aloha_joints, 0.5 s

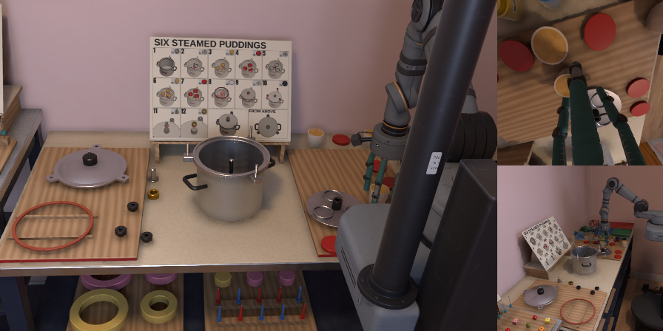R joints 17 -16 46 126 -4 10 59, 508 -51 56, 0 0 -100, -88 -47 0, 72. Torso joints 804. Base. Camera -600 474 864, 83 -12 -54, -10 -99 7
[0.289, -0.272, 0.795, 2.200, -0.062, 0.172, 1.038, 0.56, 0.804, 0.000, 0.000, 0.000]

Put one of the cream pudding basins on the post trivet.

[0.289, -0.271, 0.808, 2.199, -0.059, 0.157, 1.042, 0.47, 0.804, 0.000, 0.000, 0.000]
